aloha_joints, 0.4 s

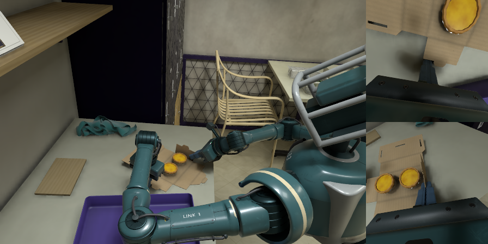R joints 72 13 -81 107 -153 77 68, 504 87 29, 71 33 -62, 42 -91 0, 1. L joints 73 64 -65 104 -98 91 -28, 475 317 17, 15 -7 -99, -90 -42 -11, 0. Torso joints 252. Base. Camera -232 721 735, 69 -53 -49, -59 -80 4
[1.266, 1.110, -1.140, 1.814, -1.702, 1.593, -0.483, 0.00, 1.263, 0.228, -1.421, 1.861, -2.662, 1.353, 1.185, 0.01, 0.252, 0.000, 0.000, 0.000]

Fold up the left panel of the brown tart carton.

[1.235, 1.163, -1.078, 1.831, -1.604, 1.479, -0.528, 0.01, 1.262, 0.228, -1.422, 1.862, -2.666, 1.352, 1.185, 0.00, 0.252, 0.000, 0.000, 0.000]
